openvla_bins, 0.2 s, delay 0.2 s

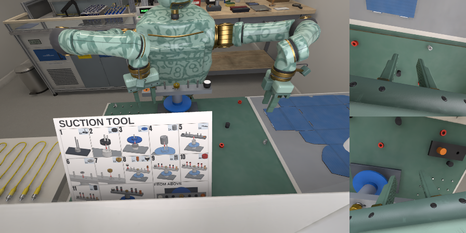R -107 -55 640, 4 72 69, -92 30 -25, 47. L 355 -44 642, 4 72 69, -6 69 -72, 39. Base. Camera 577, -5 -72 -70

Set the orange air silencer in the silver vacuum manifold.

101 154 134 128 86 87 109 128 128 128 128 128 128 90 128 128 128
